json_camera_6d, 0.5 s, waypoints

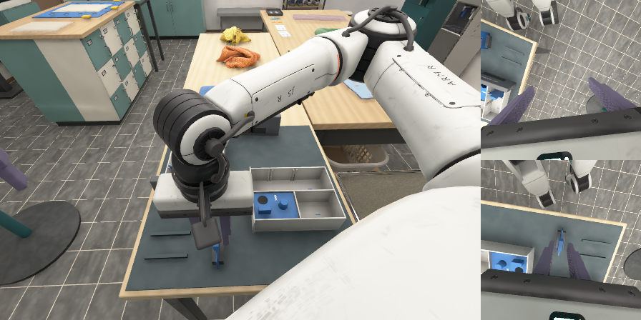R -48 147 398, 0 70 72, -100 3 -3, 29. L -379 55 275, 0 69 72, -84 39 -38, 128. Base. Head -33 46. Camera 466, 0 -69 -72
{"right": {"position": [-0.048, 0.147, 0.398], "rotation": [0.045, 0.718, -0.694, -0.999, 0.032, -0.032], "gripper": 0.029}, "left": {"position": [-0.379, 0.055, 0.275], "rotation": [0.547, 0.602, -0.581, -0.837, 0.394, -0.379], "gripper": 0.128}, "base": [0.000, 0.000, 0.000], "head": [-0.578, 0.803]}

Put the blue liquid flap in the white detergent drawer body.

{"right": {"position": [-0.047, 0.157, 0.409], "rotation": [0.046, 0.718, -0.695, -0.999, 0.033, -0.032], "gripper": 0.023}, "left": {"position": [-0.379, 0.055, 0.275], "rotation": [0.547, 0.602, -0.581, -0.837, 0.394, -0.380], "gripper": 0.128}, "base": [0.000, 0.000, 0.000], "head": [-0.577, 0.803]}
